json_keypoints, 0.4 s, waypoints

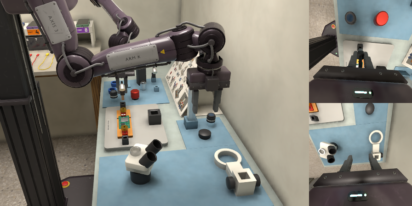R 501 -281 237, 0 0 -100, 100 0 0, 50. L 262 135 104, 0 0 -100, 100 1 0, 19. Base. Camera 269 -968 655, 10 86 -49, 99 -12 -1
{"right": {"points": [500.6, -281.1, 357.0, 465.9, -280.6, 236.8, 536.4, -280.5, 237.1]}, "left": {"points": [262.6, 135.1, 223.9, 281.8, 135.5, 103.8, 242.6, 135.0, 104.0]}, "base": [0.0, 0.0, 0.000]}

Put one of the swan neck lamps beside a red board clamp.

{"right": {"points": [500.8, -280.5, 357.0, 466.1, -280.1, 236.8, 536.5, -280.1, 237.2]}, "left": {"points": [261.0, 132.9, 211.9, 274.4, 132.8, 91.9, 246.9, 132.5, 92.0]}, "base": [-0.1, 0.1, 0.000]}
